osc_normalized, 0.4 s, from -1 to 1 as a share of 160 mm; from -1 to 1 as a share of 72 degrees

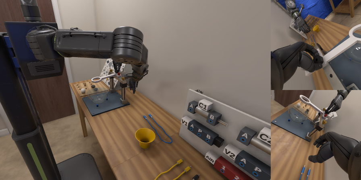R 474 -166 214, 0 0 -100, 27 96 0, 38, tips 12 14 105, 18 65 106, 4 64 106, -11 66 103, -23 67 92. L 517 149 253, 1 2 -100, 5 100 2, 26, tips 13 -21 104, 21 -59 105, 6 -60 105, -9 -35 47, -18 -35 42. Base. Camera 59 -813 590, 50 75 -44, 83 -55 2

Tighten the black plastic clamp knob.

[0.002, 0.002, 0.000, 0.000, 0.000, 0.000, 0.05, 0.000, 0.000, 0.000, 0.000, 0.000, 0.000, 0.000, 0.000, 0.000, 0.000, 0.000, 0.000, 0.000, 0.000, 0.000, 0.000, -0.007, 0.004, 0.003, 0.004, -0.409, 0.73, -0.004, 0.006, 0.006, 0.000, 0.000, 0.000, -0.003, -0.007, -0.003, 0.000, 0.000, 0.000, 0.000, 0.000, 0.000, 0.000, 0.000, 0.000]
